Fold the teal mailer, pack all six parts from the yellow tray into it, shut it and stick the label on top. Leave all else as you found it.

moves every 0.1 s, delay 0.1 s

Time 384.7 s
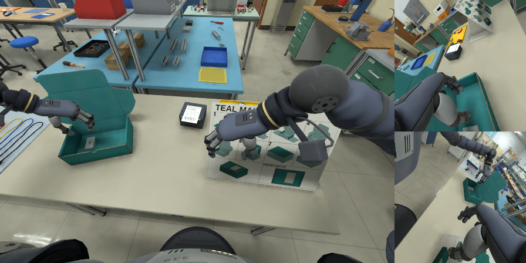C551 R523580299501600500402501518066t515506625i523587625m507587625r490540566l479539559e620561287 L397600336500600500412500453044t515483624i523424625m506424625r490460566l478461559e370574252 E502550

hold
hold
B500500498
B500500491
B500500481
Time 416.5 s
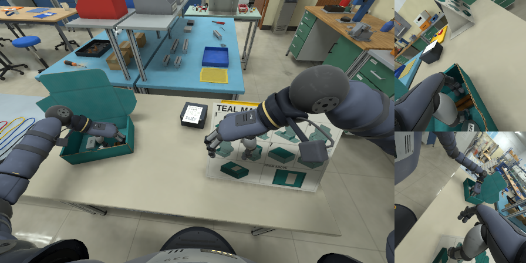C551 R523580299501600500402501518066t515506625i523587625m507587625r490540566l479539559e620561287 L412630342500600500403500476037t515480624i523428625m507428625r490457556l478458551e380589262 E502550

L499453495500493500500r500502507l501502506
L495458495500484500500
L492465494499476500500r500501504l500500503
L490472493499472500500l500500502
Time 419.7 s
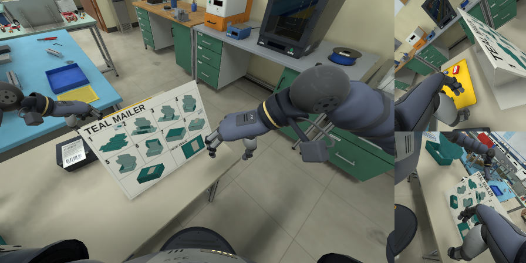C551 R524580299500600500402501518066t515506625i523587625m507587625r490540566l479539559e621561284 L406600338501600500437500422037t515479624i523427626m507427625r490460566l478461559e369572250 E502550

L499500499 B500500466
B500500476
B500500487
R499500500 L499500499
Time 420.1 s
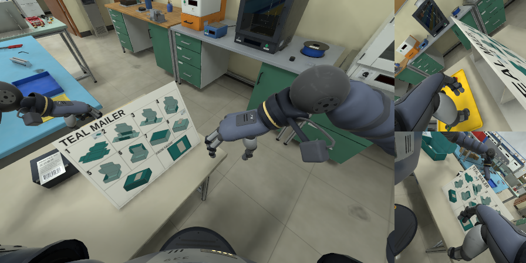C551 R524580299500600500402501518066t515506625i523587625m507587625r490540566l479539559e620561286 L405600338500600500437500422037t515479624i523427626m507427625r490460566l478461559e369572248 E502550

hold
hold
hold
L500500500
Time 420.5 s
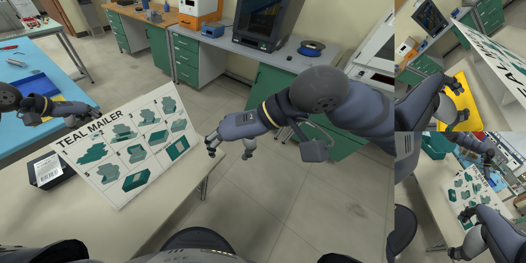C551 R523580299501600500402501518066t515506625i523587625m507587625r490540566l479539559e620561287 L405600338501600500437500422037t515479624i523427626m507427625r490460566l478461559e369572247 E502550

hold
hold
L492503507500487500500t500507500i501493500m500493500
L484506514500473500500t500515500i501485500m500485500
L481507516500468500500t500521500i500480500m500480500
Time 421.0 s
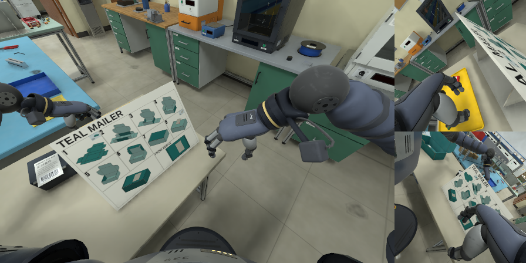C551 R523580299501600500402501518066t515506625i523587625m507587625r490540566l479539559e620561287 L402601341501600500453500412051t515486624i524419626m507419626r490460566l478461559e368571246 E502550

L481508517500467500500
L481508517500467501500
L481508517500467501500
L481508517501467501500
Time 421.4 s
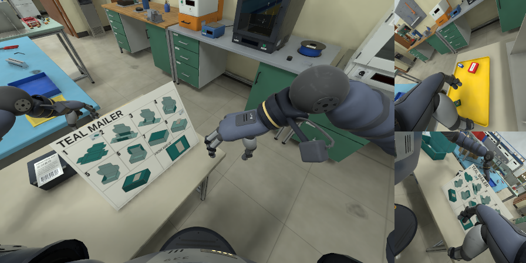C551 R523580299501600500402501518066t515506625i523587625m507587625r490540566l479539559e620561287 L394605348501600499499499400081t515501624i523405626m507405625r490460566l478461559e369572249 E502550

L481508517501467501500
L481508517500467501500
L481508518500467501500
L481508518500467501500
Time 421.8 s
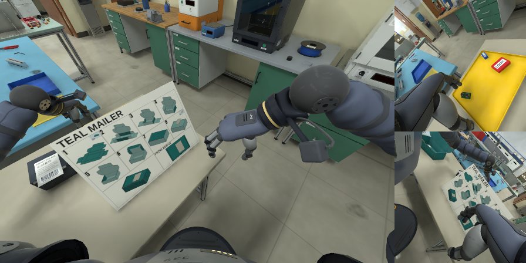C551 R523580299501600500402501518066t515506625i523587625m507587625r490540566l479539559e620561287 L384609356500600500552500414081t515502624i523405626m507405625r490460566l478461559e374580258 E502550

L480508517500467501500
L480508517500467501500
L481509517500468501500
L482513516500468501500
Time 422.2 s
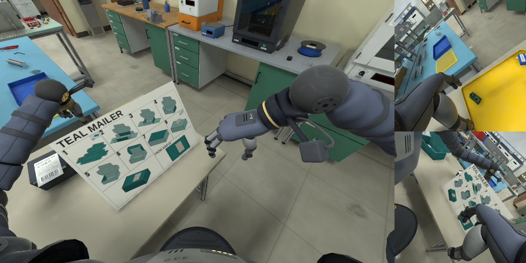C551 R523580299501600500402501518066t515506625i523587625m507587625r490540566l479539559e620561287 L377612362500600500582500443081t515502624i523405626m507405625r490460566l478461559e383586271 E502550

L484519515500471501500
L490528510500482500500
L496532504500492500500
L499522500
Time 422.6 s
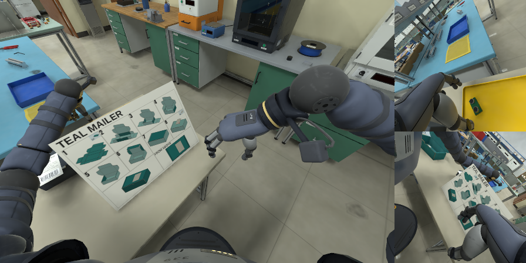C551 R523580299501600500402501518066t515506625i523587625m507587625r490540566l479539559e620561286 L372623367501600500595500469081t515502624i523405626m507405625r490460566l478461559e390590279 E502550

L500508499
hold
hold
L500515501
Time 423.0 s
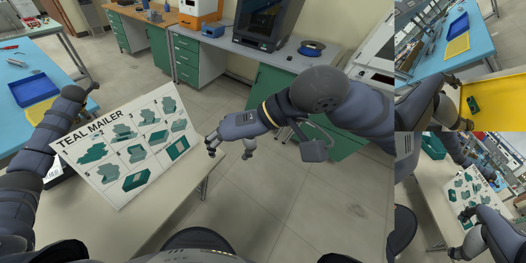C551 R523580299501600500402501518066t515506625i523587625m507587625r490540566l479539559e620561287 L372625367500600501595500469081t515502624i523405626m507405625r490460566l478461559e390591279 E502550

L500530501
L501533501
L501525500
L501514499
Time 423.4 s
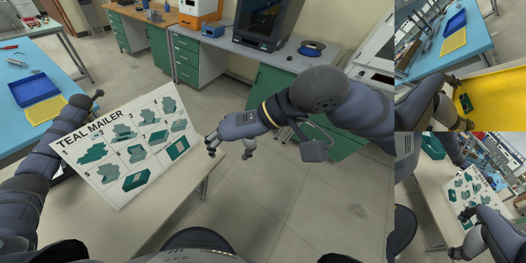C551 R523580299501600500402501518066t515506625i523587625m507587625r490540566l479539559e620561287 L372638367500600500595500469081t515502624i523405626m507405625r490460566l478461559e393595278 E502550

hold
hold
hold
Lt500494500i500504500m500505500
hold
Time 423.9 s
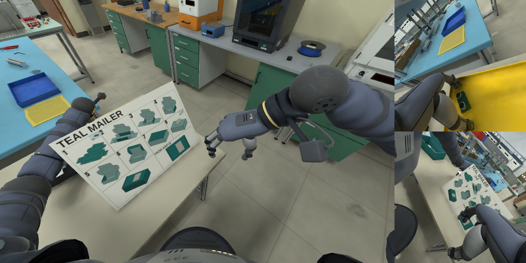C551 R523580299501600500402501518066t515506625i523587625m507587625r490540566l479539559e620561287 L372638367500600500595500469079t515500624i523406626m507406625r490460566l478461559e393595278 E502550

Lt500494500i500504500m500505500
Lt500494500i500504500m500505500
Lt500494500i500504500m500505500
Lt500495500i500504500m500505500
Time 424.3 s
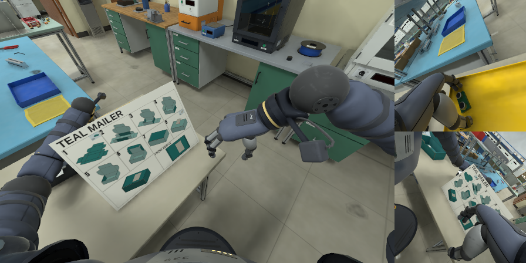C551 R523580299501600500402501518066t515506625i523587625m507587625r490540566l479539559e620561287 L372638367500600500595500469063t515491624i523412626m507414625r490460566l478461559e393595278 E502550

Lt500495500i500504500m500505500
Lt500495500i500504500m500505500
Lt500496500i500504500m500505500
Lt500496500i500504500m500505500
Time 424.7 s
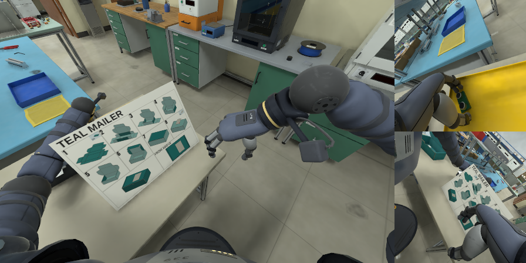C551 R523580299501600500402501518066t515506625i523587625m507587625r490540566l479539559e620561287 L372638367500600500595500469053t515486624i523417626m507420626r490460566l478461559e393595278 E502550

Lt500496500i500505500m500505500
Lt500496500i500505500m500506500
L500500500t500496500i500505500m500505500
Lt500501500i500505500m500501500
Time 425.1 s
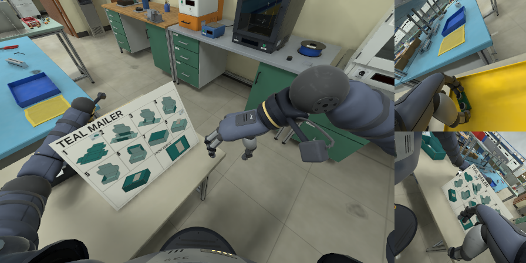C551 R523580299501600500402501518066t515506625i523587625m507587625r490540566l479539559e620561287 L372638367500600500595500469044t515483624i523424626m507425626r490460566l478461559e393595278 E502550

Li500505500
Li500502500
Lt501490499i500503499m500505498r500500499
Lt502481497i500506498m499509497r500500497l500500498
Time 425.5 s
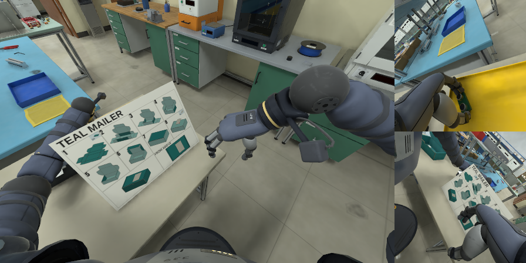C551 R523580299501600500402501518066t515506625i523587625m507587625r490540566l479539559e620561287 L372638367500600500595500469043t515484624i523426626m507426625r490460566l478461559e393595278 E502550

Lt502475495i499510498m499512497l501500497
Lr500500497
Li499511498m500512497r500500497l501499498
Lt501480496i499510498m500511497l500500498
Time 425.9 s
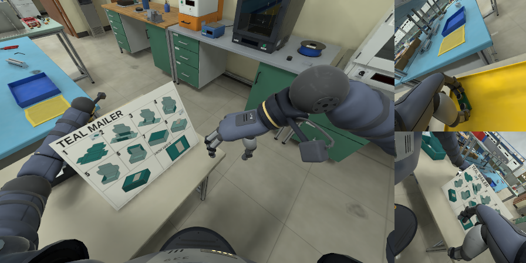C551 R523580299501600500402501518066t515506625i523587625m507587625r490540566l479539559e620561287 L372638367500600501595500469039t515481624i523427625m506427625r491460562l479460556e393595278 E502550

Lt501486498i500507499m500508498r500500497l500500498
Lt500492499i500504500m500505499l500500498
Lt500494499i500502500m500504499r499499499l500499499
hold
Lr500499501l500500502
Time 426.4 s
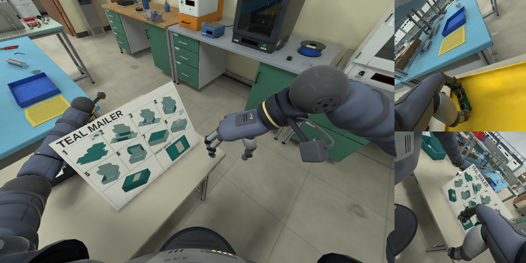C551 R523580299501600500402501518066t515506625i523587625m507587625r490540566l479539559e620561287 L372637367500600501595500469040t515482624i524427625m506428625r490459560l478460555e393595278 E502550

Lr500500502
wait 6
L500486500
L500469500499501500500
L501456496500507500500t501493499i500503499m500505499e485485496
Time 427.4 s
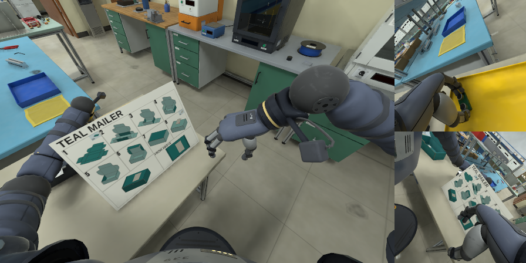C551 R523580299501600500402501518066t515506625i523587625m507587625r490540566l479539559e620561287 L372633367500600500595500469036t515480624i523429625m506428625r490459561l478460556e392593278 E502550

L505456490500514500500t501492499i500503499e478484486
L507466485500522500500t500491499i500503500m500507498r500499499
L508480482500528500500t500490499i500503500m500508498l500500499
L508488480500530500500t500489498i499504500m500509498
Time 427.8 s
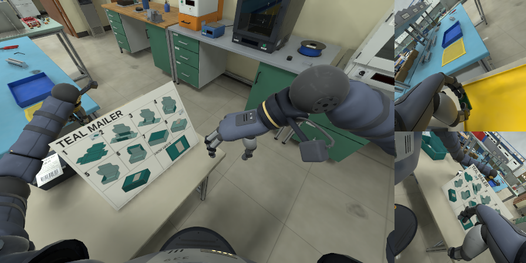C551 R523579299501600500402501518066t515506625i523587625m507587625r490540566l479539559e620561287 L375617362499600500581501442035t515479624i524430625m507428625r490459561l478460555e382587269 E502550

L509490480500531499500t501487497i499505499m499510497r500500499
L509489479500531499500t501485497i499506499m499511497r500500499l501500499
L509488479500531500500t501484497r500500498
L509489479500531500500t501483496m500512496r500499498l500499498
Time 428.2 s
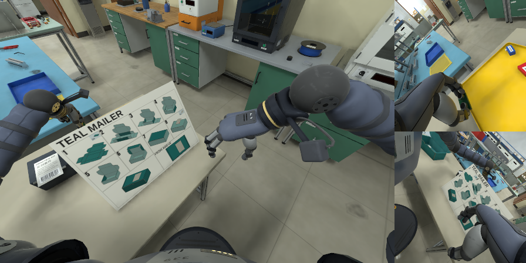C551 R523579299501600500402501518066t515506625i523587625m507587625r490540566l479539559e620561287 L378613354499600501552501415033t515479624i523432625m506428626r490459560l479460554e372578253 E502550

L509489479499530499500t501482496i499506499m500513496
L510488480500530499500t501481495i499507498
L510488480500531499500t501480495m500514495r500500499e495489477
L510489480500531499500t501479495i499507498m500515495l501500499
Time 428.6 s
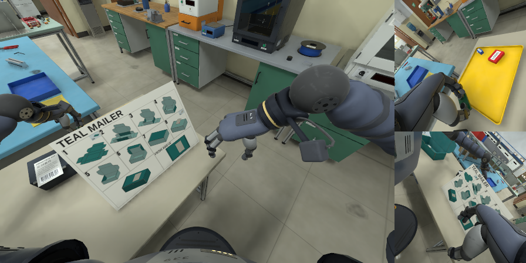C551 R523579299501600500402501518066t515506625i523587625m507587625r490540566l479539559e620561287 L383608345499600500510500400033t515478624i523432625m506428626r490458558l478459553e367567242 E502550

L509490480500530499500t501478494i499507498m500515494r500499498
L508490481500530500500
L508489481499531500500
L509489481499531499500
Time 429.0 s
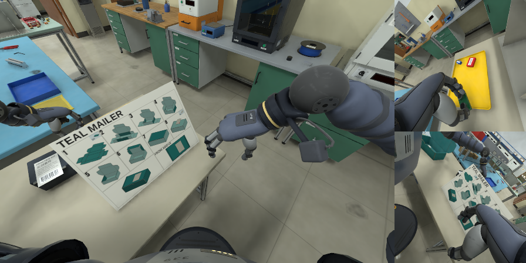C551 R523580299501600500402501518066t515506625i523587625m507587625r490540566l479539559e620561287 L387603337499600501465501406032t515478624i523433625m506428626r490457556l479459552e368572238 E502550

L508489482500528499500m500516494l500499499
L504493489500518500500
L501498496
Lt500481496i499505499m500515495
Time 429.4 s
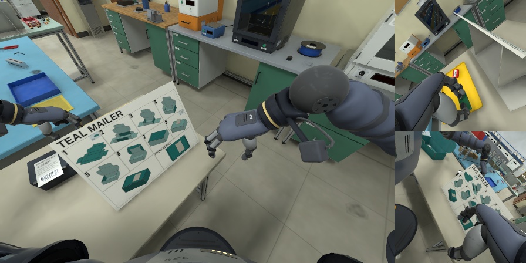C551 R523580299501600500402501518066t515506625i523587625m507587625r490540566l479539559e620561287 L390600331500600501436500423032t515478624i523433625m506428626r490457556l478458551e368572238 E502550

Lt500485497i499503500m500513496
hold
B500500505
B500500514
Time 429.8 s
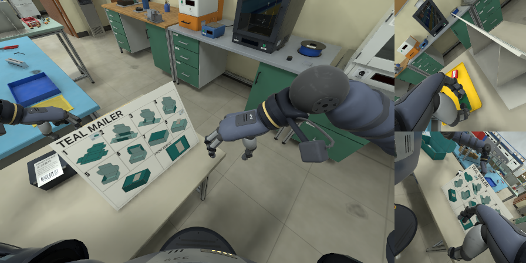C551 R523580299501600500402501518066t515506625i523587625m507587625r490540566l479539559e620561287 L390600331500600500436500423033t515478624i523433625m506428626r490457556l478458551e368572237 E502550

B500500525
L499500499 B500500534
B500500543
R499500500 L499500499 B500500552
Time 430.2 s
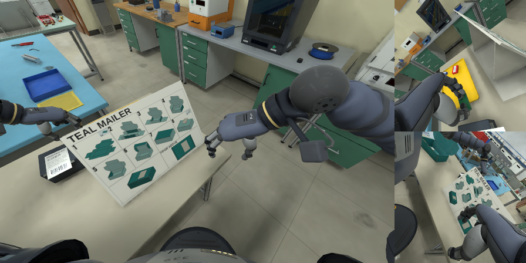C551 R523580299501600500402501518066t515506625i523587625m507587625r490540566l479539559e620561287 L390600330500600500436500423033t515478624i523433625m506428626r490457556l478458551e368572238 E502550

L499500499 B500500560
B500500566
B500500571
B500500575
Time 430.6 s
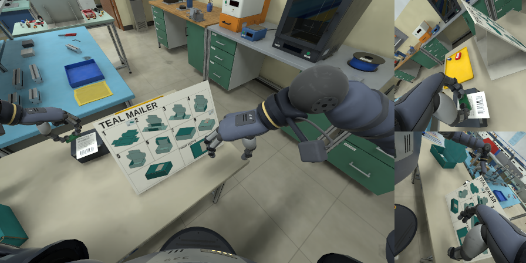C551 R523580299501600500402501518066t515506625i523587625m507587625r490540566l479539559e620561287 L390600330500600500436500423033t515478624i523433625m506428626r490457556l478458551e368573238 E502550

L500499499 B500500579
B500500581
L500500499 B500500581
B500500580
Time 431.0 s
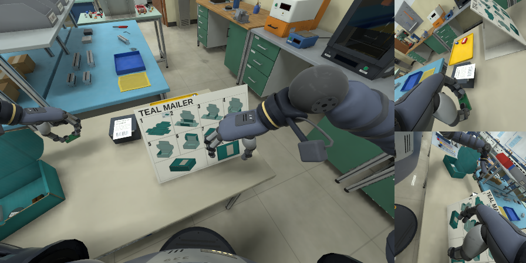C551 R523580299501600500402501518066t515506625i523587625m507587625r490540566l479539559e618561290 L390600330500600500436500423033t515478624i523433625m506428626r490457556l478458551e368573233 E502550

B500500578
B500500575
B500500571
B500500565
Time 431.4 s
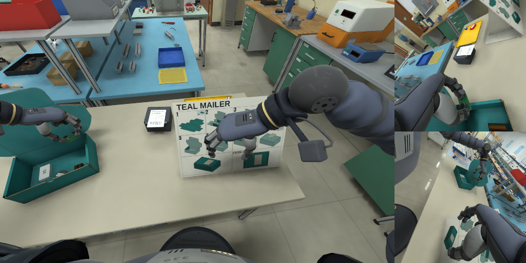C551 R523580299501600500402501518066t515506625i523587625m507587625r490540566l479539559e618561290 L390600330500600500436500423033t515478624i523433625m506428626r490457556l478458551e368573234 E502550

B500500558
B500500550
L501499501 B500500541
B500500532
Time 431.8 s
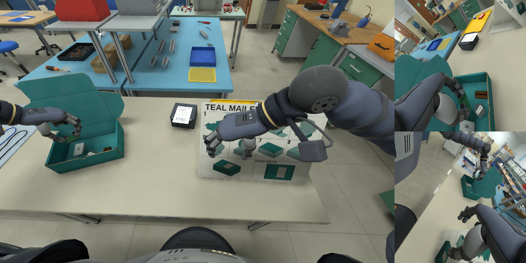C551 R523580299501600500402501518066t515506625i523587625m507587625r490540566l479539559e619561288 L390600330500600500436500423033t515478624i523433625m506428626r490457556l478458551e368573236 E502550

L501500501 B500500523
B500500513
R501500500 L501499501
hold
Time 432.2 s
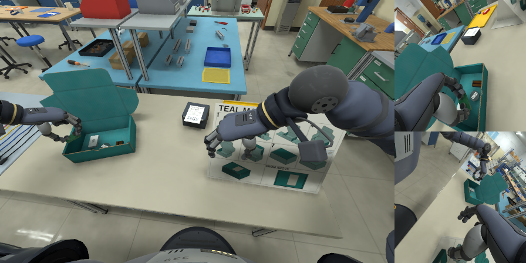C551 R523580299501600500402501518066t515506625i523587625m507587625r490540566l479539559e620561287 L390600330500600500436500423033t515478624i523433625m506428626r490457556l478458551e368572238 E502550

hold
hold
Lm500513495
hold
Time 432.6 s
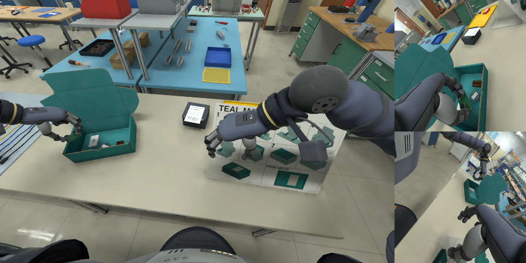C551 R523580299501600500402501518066t515506625i523587625m507587625r490540566l479539559e620561287 L390600331500600500436500423033t515478624i523433625m506428626r490457556l478458551e368572238 E502550

hold
L497508504500513500500
L493516507500525500500
L490517508500526500500t500483497i499504499m500514495
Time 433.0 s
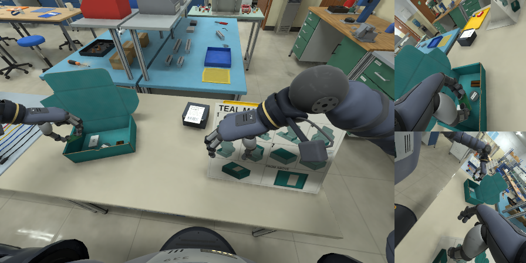C551 R523580299501600500402501518066t515506625i523587625m507587625r490540566l479539559e620561287 L388604333500600500420500440033t515479624i523433625m506428626r490457556l478458551e367568242 E502550

L489516506500523500500t500481495i499505498m500515494e501495523
L490519505500523500500t501477494i499507498m500517493e509520528
L492527506500525499500i499506498
L494535506500521500500
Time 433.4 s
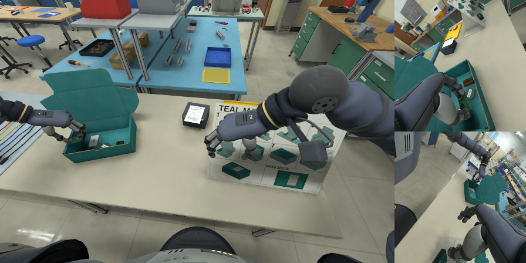C551 R523580299501600500402501518066t515506625i523587625m507587625r490540566l479539559e620561287 L384612335501600500406501467032t514478624i523434625m506429626r490457556l478458551e370573253 E502550

L497541503500512501500
L499542500500505501500t501480495i499504499m500516494
L500540499500501500500t501484497i500501500m500514495
L500535500
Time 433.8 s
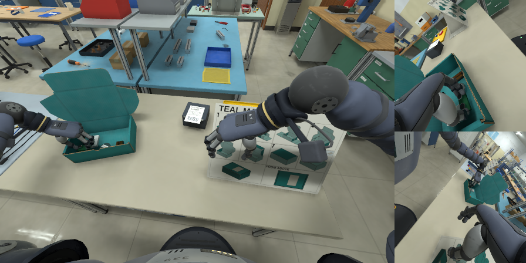C551 R523580299501600500402501518066t515506625i523587625m507587625r490540566l479539559e620561287 L383632335501600500403501478032t514479624i523433625m506429626r490457556l478458551e374581258 E502550

L500527500
L500517500
L500507500
Lt501482496i499503500
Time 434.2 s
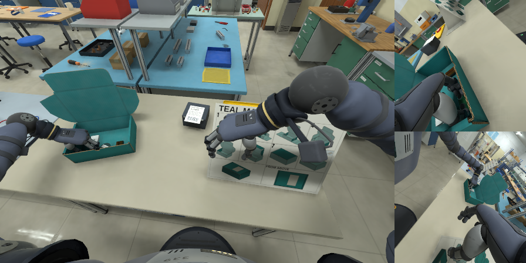C551 R523580299501600500402501518066t515506625i523587625m507587625r490540566l479539559e620561287 L383637336501600500403501477033t514479625i524434625m506429626r490457556l478458551e376584258 E502550

Lt501480495i499504499m500515494
Lt502477494i499505499m500516494
L499501501500500500500t502476494
hold
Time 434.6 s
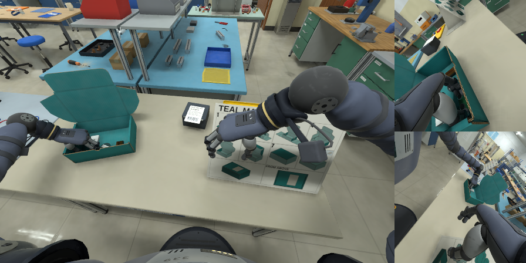C551 R523580299501600500402501518066t515506625i523587625m507587625r490540566l479539559e620561287 L383637336501600500403501478032t514479624i524434625m506429626r490457556l478458551e376584258 E502550

Lt502477494m499517493
L500501500
L500500500500500500500
hold
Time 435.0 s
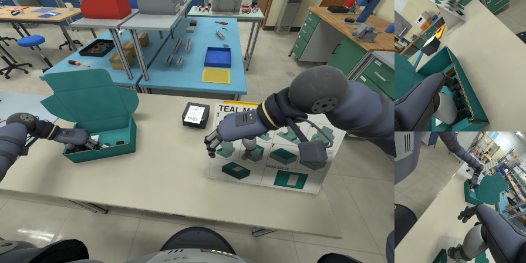C551 R523580299501600500402501518066t515506625i523587625m507587625r490540566l479539559e620561287 L383637336501600500403501478032t514478624i523434625m506429626r490457556l478458551e376584258 E502550

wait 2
Lt501483496i499503499m500513495
Lt500494499i500501500m500505499
Lt500501500i500499500m500499500
Lt500502500i500498500m500498500
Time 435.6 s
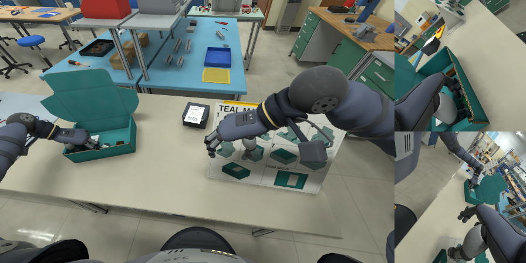C551 R523580299501600500402501518066t515506625i523587625m507587625r490540566l479539559e620561287 L383637336501600500403501478033t515479625i524434625m505428626r490457556l478458551e376584258 E502550

Lt500503500i500496500m500496500
Lt500504500i500495500m500496500
Lt500506500i500490501m500495500r500502503l500502504
Li500489501m501498500r500503504l500501503
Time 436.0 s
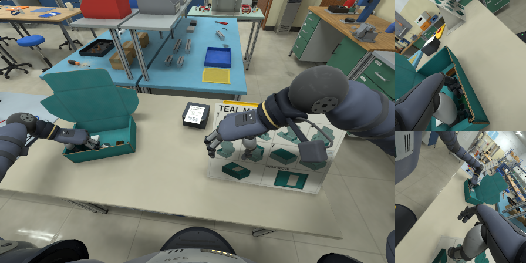C551 R523580299501600500402501518066t515506625i523587625m507587625r490540566l479539559e620561287 L383637336501600500403501478040t514482625i524430625m505424626r490457556l478458551e376584258 E502550

Li500494500m501499499r500502506l501502505
Lt501502500i500499500l500500503
R500498500 L500497500l500500503
R500488500 L501480500499500501500i500501500r500500502l500500502
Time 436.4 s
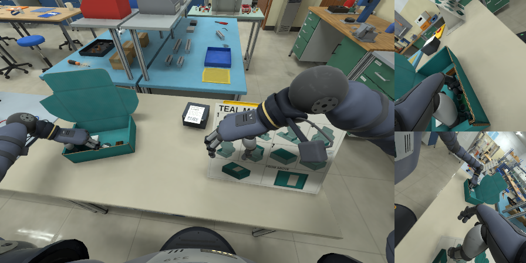C551 R523580299501600500402501518066t515506625i523587625m507587625r490540566l479539559e620561287 L383637336501600500403501478049t515486625i524422625m506422625r490460563l478460557e376584258 E502550

R499477499 L503460499t501500499m500501500r500500502
R500471499 L503449499501499500500t500498500r500500502l500500501
R501470500 L503447500502499500500r500500502l500500501
R501471500 L509445504506496501500
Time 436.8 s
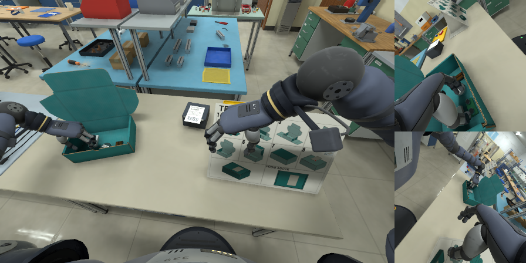C551 R523568299501600500402501518066t515506625i523587625m507587625r490540566l479539559e618555290 L384617336500600501403500477047t515485624i524423625m506423625r490460565l478460558e372577257 E502550

R500471500 L516444509510493501500t500499500l501501501
R500471499 L522444511512492501500
R500473499 L524444512514491501500e493482491
R500484500 L526445513515490501500e494483493
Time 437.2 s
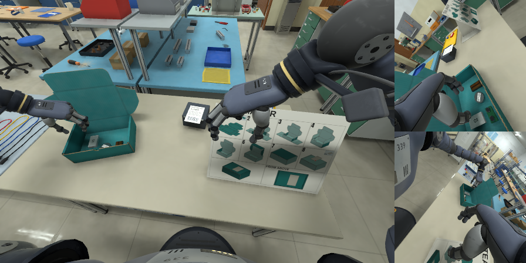C551 R523557299501600500402501518066t515506625i523587625m507587625r490540566l479539559e616548293 L391596340497599516405502468046t515484624i524423625m506423625r490460566l479461559e369569252 E502550

L525449513514491501500e496487497
R500500500 L516468509509494500500
hold
L500500501501500500500
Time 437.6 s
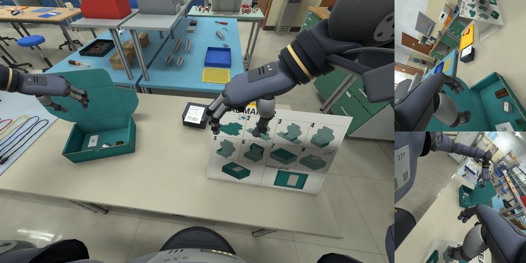C551 R523555299501600500402501518066t515506625i523587625m507587625r490540566l479539559e615547293 L399578345493595531410507458046t515484624i524423625m506423625r490460566l479461559e367565252 E502550

hold
L500501500
R501504500e501503499 L500504500e500505500
R501511500e501510499 L500511500e500511500
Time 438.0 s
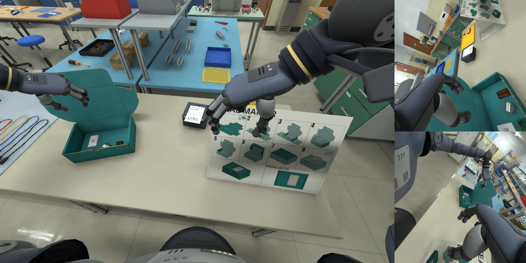C551 R523555299501600500402501518066t515506625i523587625m507587625r490540566l479539559e615547293 L399578345493595531409507458046t515484624i524423625m506423625r490460566l479461559e368566252 E502550

R500518500e500518500 L500518500e500518500
R499524500e500523500 L500524500e500522499
R500527500e501525499 L500527500e500524499
R501526500e501525499 L500526500e500524499
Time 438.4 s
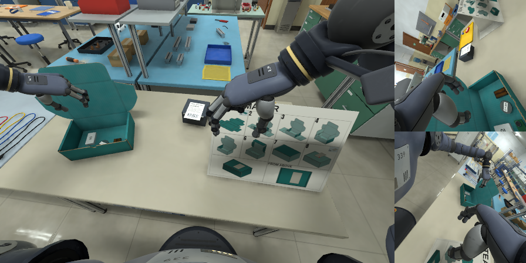C551 R523556299501600500402501518066t515506625i523587625m507587625r490540566l479539559e616549293 L399580345493595531409507458046t515484624i524423625m506423625r490460566l479461559e368567252 E502550

R500524500e500524500 L500524499e500524500
R500522500e500522500 L500522499e500523500
R500522500e500522500 L500522500e500522500
R500521500e500522500 L500521500e500521501
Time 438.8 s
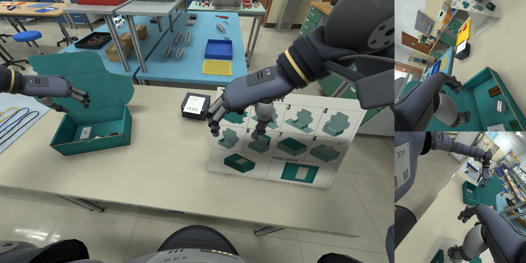C551 R523556299501600500402501518066t515506625i523587625m507587625r490540566l479539559e616548293 L399580345493595531409507458046t515484624i524423625m506423625r490460566l479461559e368566251 E502550

R500521500e500521500 L500520500e500522501
R500517500e499519501 L500517500e500521502
R500510500e499512501 L500510500e500514502
Re499505501
